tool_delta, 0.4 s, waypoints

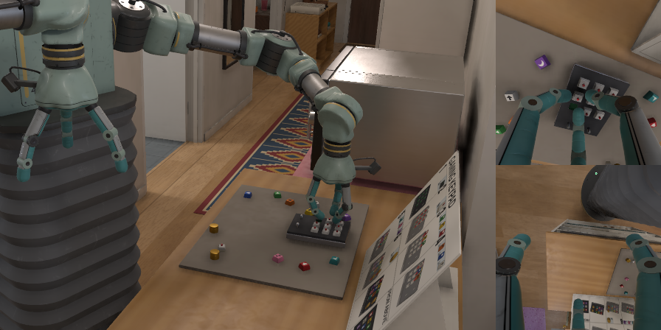R -262 371 893, 0 100 0, 65 0 76, 142, tips 0 -82 147, 71 41 147, -71 41 147. L 212 638 1258, 0 100 0, 55 0 -83, 24, tips 0 20 147, 18 -10 146, -18 -10 146. Base. Camera 690, 1 38 92, 100 -4 0

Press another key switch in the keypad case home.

R500500500 L499499496500500500499t500498500i498501501m502501500 B500500500
